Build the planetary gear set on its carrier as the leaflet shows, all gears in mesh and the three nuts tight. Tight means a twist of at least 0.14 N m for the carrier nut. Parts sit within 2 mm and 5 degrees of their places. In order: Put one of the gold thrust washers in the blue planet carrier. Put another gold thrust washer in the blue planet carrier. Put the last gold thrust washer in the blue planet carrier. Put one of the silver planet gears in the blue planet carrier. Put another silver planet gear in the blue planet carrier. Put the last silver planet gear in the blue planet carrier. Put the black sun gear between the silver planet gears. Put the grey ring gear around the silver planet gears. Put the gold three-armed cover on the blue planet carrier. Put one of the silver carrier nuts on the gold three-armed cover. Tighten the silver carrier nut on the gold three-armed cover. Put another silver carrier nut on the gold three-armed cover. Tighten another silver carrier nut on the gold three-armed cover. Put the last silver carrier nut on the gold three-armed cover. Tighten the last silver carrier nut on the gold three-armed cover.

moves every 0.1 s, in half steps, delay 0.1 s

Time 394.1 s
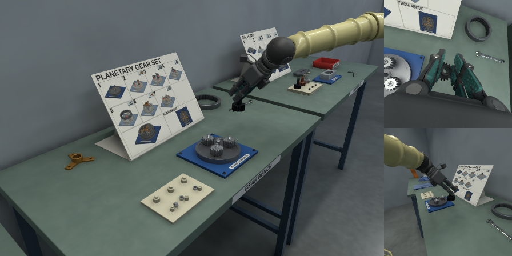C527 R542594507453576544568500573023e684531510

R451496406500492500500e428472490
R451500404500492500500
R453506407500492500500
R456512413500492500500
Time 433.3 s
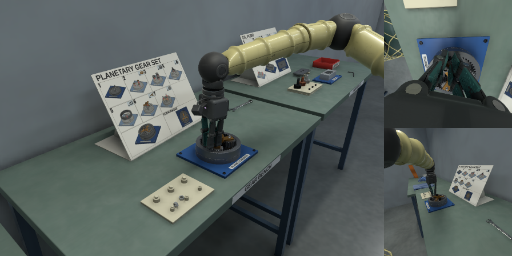C527 R517613455500600500467500595012e625537503

R498498514502582500500e503486495
R499498506502544500515
R497498496502488500509
R492500485502432500500
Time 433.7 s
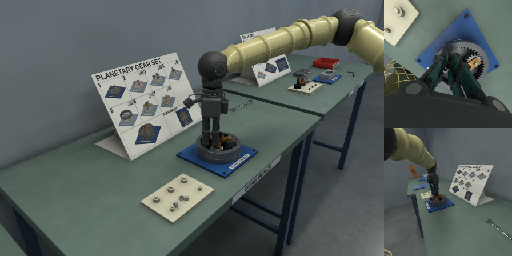C527 R516613458500600500514500599024e625535503

R491500479500402500500
R498500474500394500500
R506500473500392500500
R515500478500394500500e501526510
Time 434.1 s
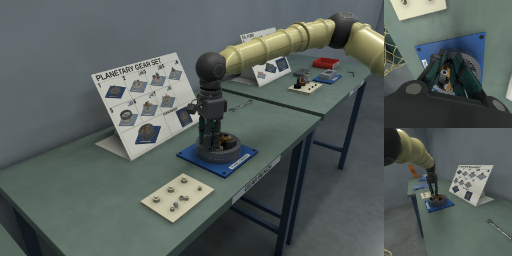C527 R515613453500600500445500583021e623539503

R520500483500394500500e510528515
R525500489500394500500
R527500492500394500500
R526500498500394500500
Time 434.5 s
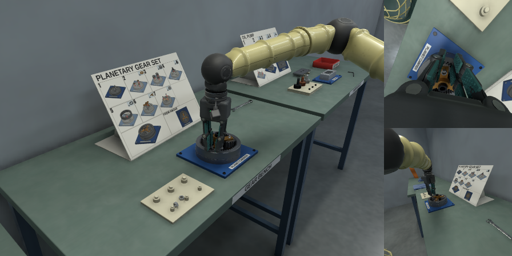C527 R520613449500600501401499517021e626544506

R525500505500396498500
R524500511500400498500e522526515
R518500514500402498500
R513500518500402498500
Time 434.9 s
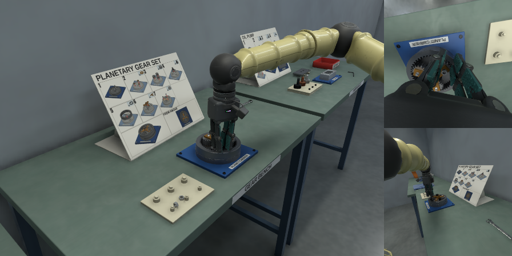C527 R525613451499600500418500443021e631549509

R505500522500402500500
R499500520500404500500
R498500514500432500500e505516505
R499500506500472500500
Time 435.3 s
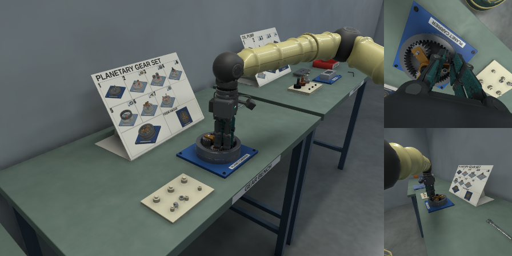C527 R526613455500600500476500403021e633552510

R500500500500494500500
hold
R500500498500500500479
R500500498500504500500
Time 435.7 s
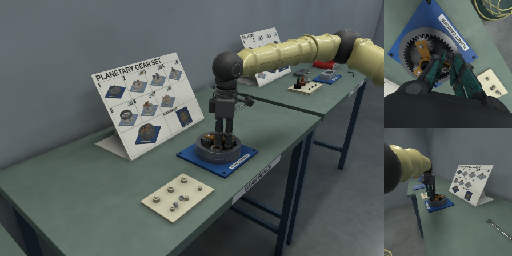C527 R526613456499600500482500402021e633552511

R500500498500512500500
R497498492500540500500
R494498487500574500500
R490498485500594500500e487486492
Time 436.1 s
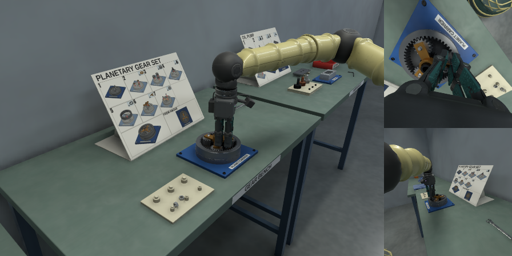C527 R526613455500600500461500408012e632550510

R488498485500598500500e483488490
R486498488500598500500
R483498490500600500500
R483498494500602500500
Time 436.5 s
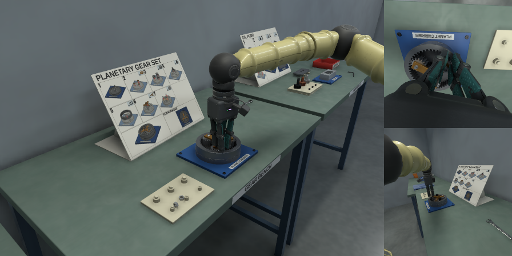C527 R523613452500600500409500459012e629547508

R482498498500604502500e486484490
R482498500502604502500e486484490
R482498504502602500500e486482490
R485498508502602500500
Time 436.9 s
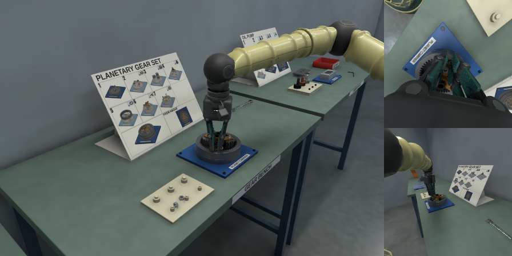C527 R520613452500600500407500537012e626543506

R487498510502604502500
R490498514502606502500
R492498515502606500500
R496498517502606500500e503480494
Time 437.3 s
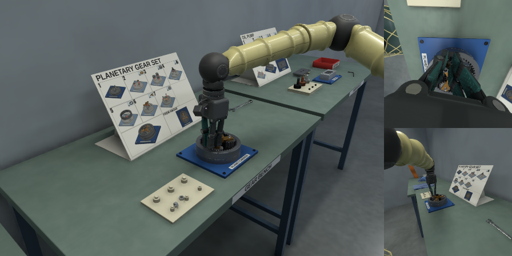C527 R517613455500600499462501592012e625538504

R498498514502594500500e503484495
R499498508502556500500
R498498498502506500514
R494498487502448500509
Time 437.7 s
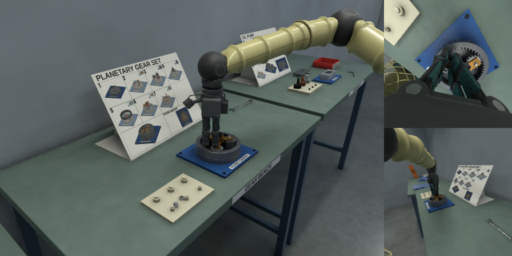C527 R516613458500600500515500599012e625536503

R491498479500408500500
R497500476500394500500
R503500475500394500500e493524505
R513500476500394500500e499526508
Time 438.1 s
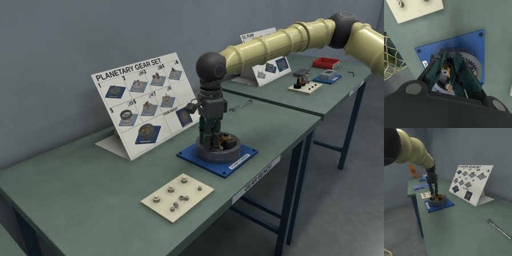C527 R515613454500600500459500591021e623538503

R519502479500394500500e505522509
R524500487500394500500e514520512
R525500493500394500500e518520514
R526500496500394500500e520520513
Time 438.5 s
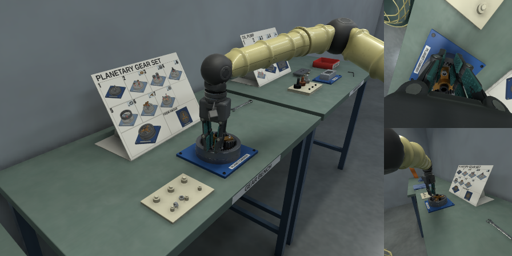C527 R520613449499600500403499523021e626544506

R527500502500396498500e520520513
R525500507500398498500e520522513
R518500514500400500500
R515500518500402500500
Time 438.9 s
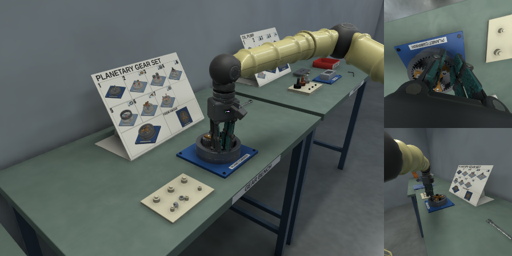C527 R525613450500600500410500456021e629548508

R507500521500402498500
R501500522500402498500
R498500516500422500500e505518505
R499500508500460500500
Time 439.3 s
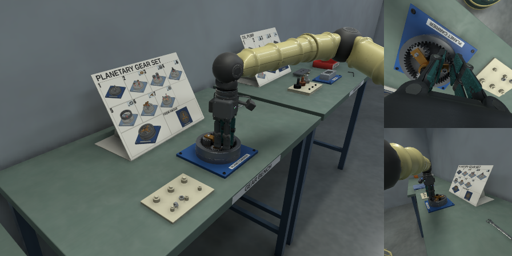C527 R526613455500600500472500404021e633552511

hold
hold
R500498498500506500479
R497498496500518500500
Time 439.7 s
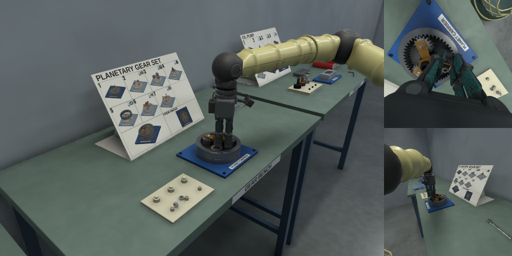C527 R526613456500600500482500402021e633553511

R495500491500550500500
R494500485502582500500
R490500485502596500500e487484492
R488500485500598500500e485490492
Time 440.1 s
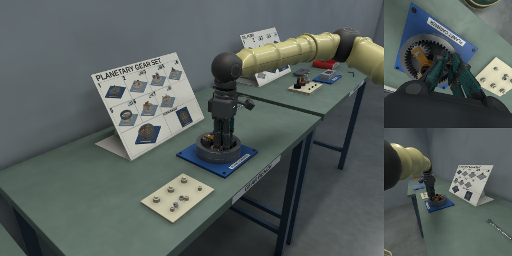C527 R525613454500600501440501420012e631549509

R484500488500600502500e487484492
R483500492500602502500e485484490
R481500495500602502500
R482500498500602502500
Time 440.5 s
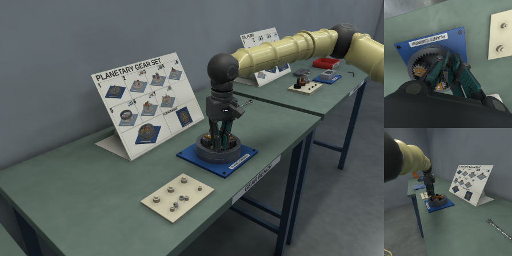C527 R522613452500600500401500484012e627546507

R482500500500602502500
R482500504500602502500
R485500508500604502500e495484493
R487500512502604502500e495486493
